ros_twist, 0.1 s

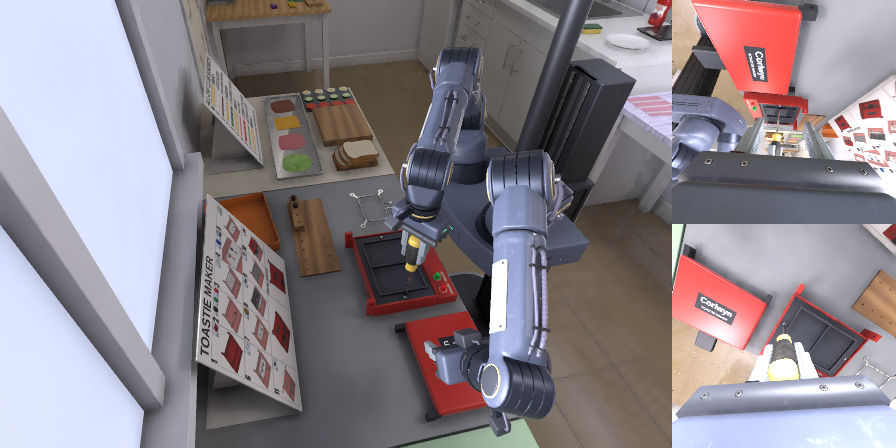R 377 266 1015, 1 1 -100, 58 -82 0, 29. L 388 485 1006, 0 -71 -71, 100 1 0, 56. Base. Camera 662 840 1691, -14 -71 -69, -98 20 -1

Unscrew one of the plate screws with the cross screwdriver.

right_twist: {linear: {x: -0.003, y: 0.005, z: 0.000}, angular: {x: -0.04, y: -0.03, z: 0.19}}
right_gripper: {position: 0.000}
left_twist: {linear: {x: 0.000, y: 0.000, z: 0.000}, angular: {x: 0.00, y: 0.00, z: 0.00}}
left_gripper: {position: 0.056}
cmd_vel: {linear: {x: 0.000, y: 0.000}, angular: {z: 0.00}}
